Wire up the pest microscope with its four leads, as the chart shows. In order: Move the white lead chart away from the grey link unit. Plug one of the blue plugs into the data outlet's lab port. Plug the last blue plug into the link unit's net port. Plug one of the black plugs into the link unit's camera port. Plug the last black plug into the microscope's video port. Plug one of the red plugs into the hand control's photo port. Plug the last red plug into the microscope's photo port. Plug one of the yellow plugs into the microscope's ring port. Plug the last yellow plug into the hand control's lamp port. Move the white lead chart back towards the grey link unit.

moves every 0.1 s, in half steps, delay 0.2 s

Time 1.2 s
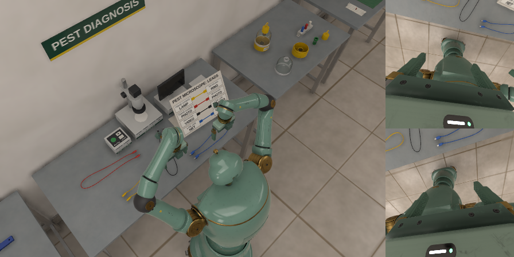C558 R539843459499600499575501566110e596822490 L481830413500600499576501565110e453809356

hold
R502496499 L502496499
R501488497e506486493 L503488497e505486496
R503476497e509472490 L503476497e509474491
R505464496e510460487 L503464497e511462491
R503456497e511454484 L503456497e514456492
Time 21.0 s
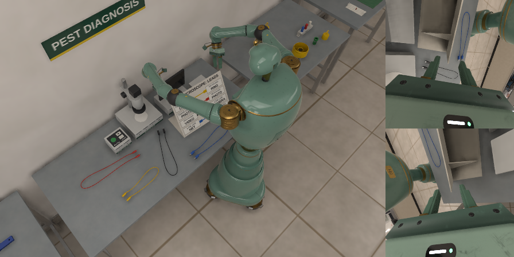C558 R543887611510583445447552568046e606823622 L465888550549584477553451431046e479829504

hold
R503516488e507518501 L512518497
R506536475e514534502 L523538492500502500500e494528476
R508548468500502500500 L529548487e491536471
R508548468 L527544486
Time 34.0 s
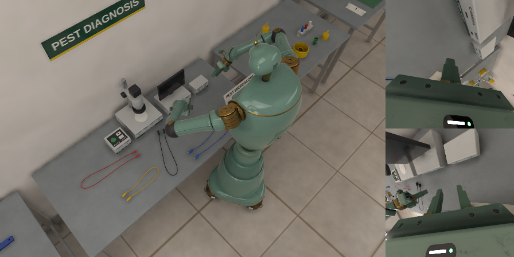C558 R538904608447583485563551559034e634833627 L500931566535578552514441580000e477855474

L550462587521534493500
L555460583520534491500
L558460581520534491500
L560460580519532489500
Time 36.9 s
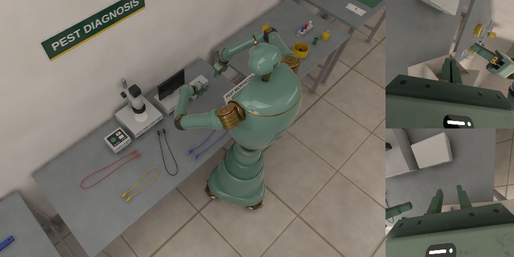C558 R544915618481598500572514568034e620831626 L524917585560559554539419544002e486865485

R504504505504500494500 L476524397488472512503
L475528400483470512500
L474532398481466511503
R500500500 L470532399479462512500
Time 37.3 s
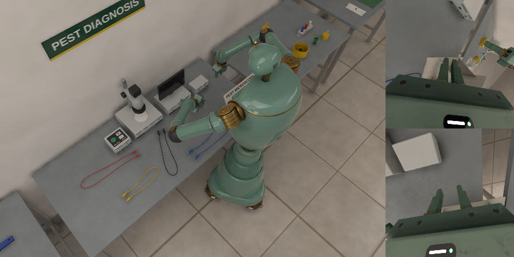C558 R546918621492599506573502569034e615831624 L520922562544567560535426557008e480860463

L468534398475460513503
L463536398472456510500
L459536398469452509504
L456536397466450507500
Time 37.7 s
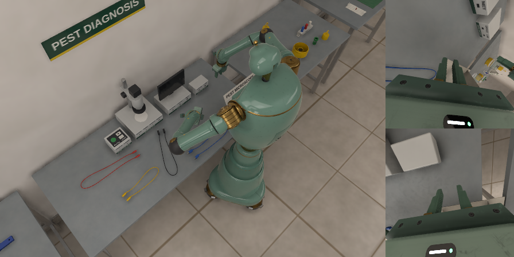C558 R546918622492599506573501569034e615831624 L513929537519581556520441578014e484858440

L455534395461446502504
L457534394460446498500
L458536396461446496504
L460536395461444491500
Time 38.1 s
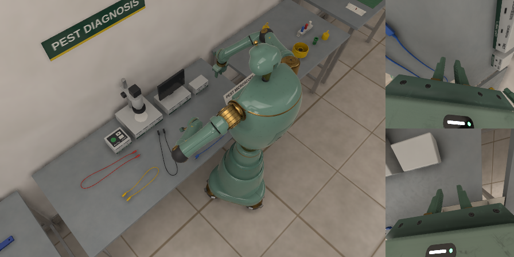C558 R546918622492599506573501569034e615831624 L504937515499593536487464592022e486854431

L464532400464448488500
L472526418470456487500
L479520439478468490500
L488512464486480493500
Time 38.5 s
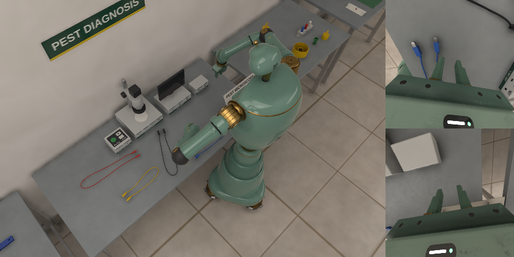C558 R546918622492599506573501569034e615831624 L497943496496599512454488588026e486851428

L495506480491490495505
hold
L499500498500498500497
L500500500
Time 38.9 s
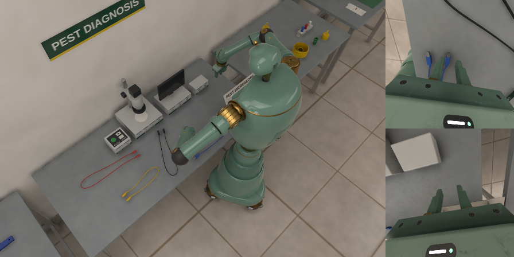C558 R546918622492599506573501569034e615831624 L494946487501600500439500580031e486850427

L502500499500500500500
hold
hold
hold
hold
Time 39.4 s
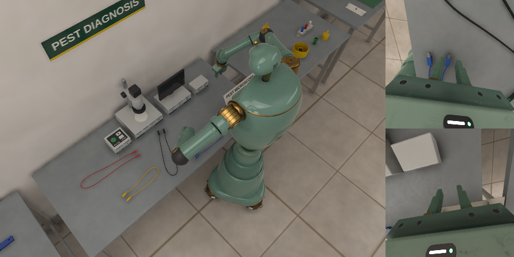C558 R546918622492599506573501569034e615831624 L494946486501600500439501579028e486850427

L499520498500496500500
L498540496500494500500
L501550497500494500500
L499546498
L499532498
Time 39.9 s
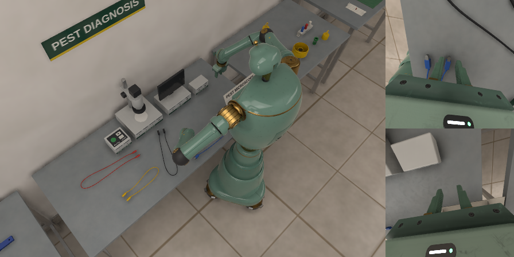C558 R546918622492599506573501569034e615831624 L494952486501600500437501577028e487852428

L502518499
hold
L500502500
hold
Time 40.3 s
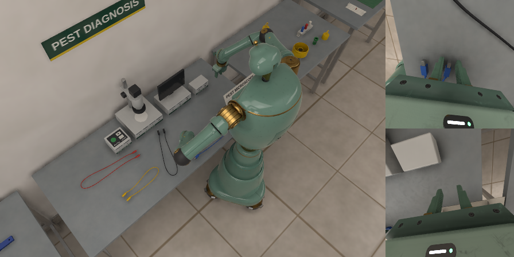C558 R546918622492599506573501569034e615831624 L494958486501600500436501577028e489857430

L500498500500498500472
hold
hold
hold
L500490500
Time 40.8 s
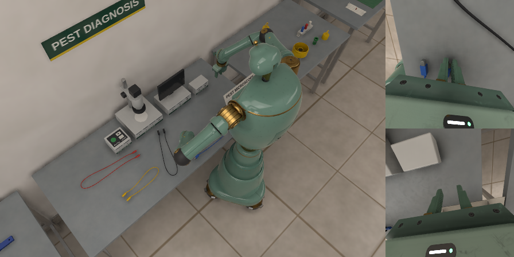C558 R546918622492599506573501569034e615831624 L494958486501600500435501576007e489857430

L500472500
L500460500
L501460497
L501468497
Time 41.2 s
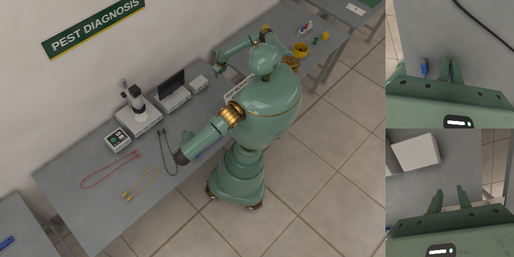C558 R546918622492599506573501569034e615831624 L494955486501600500435501576007e488854428

L502480499
L501490502
L500496500
hold
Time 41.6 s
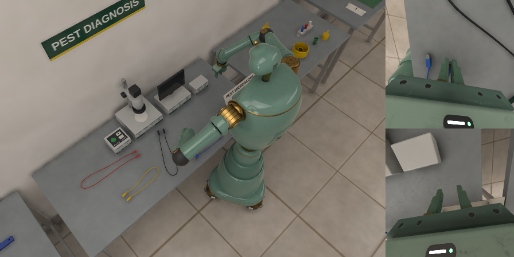C558 R546918622492599506573501569034e615831624 L494949486501600500435501576007e487851427

hold
hold
R491494480495496509500 L504490523504508505500
R479486459489490516500 L509478549510518509500
R467480436483484525500e517502503 L513466573516528511500e493512523
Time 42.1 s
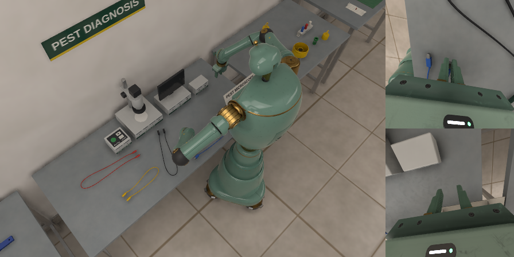C558 R546918621491599506572502569034e615831624 L494948486501600500436500577007e487851428

R457476418477480532500 L518460588520532511500
R451472410473478534500 L519460597523534512500
R453470409471478533500 L520460598523536512500
R455470409468478532500 L518458599525536511500
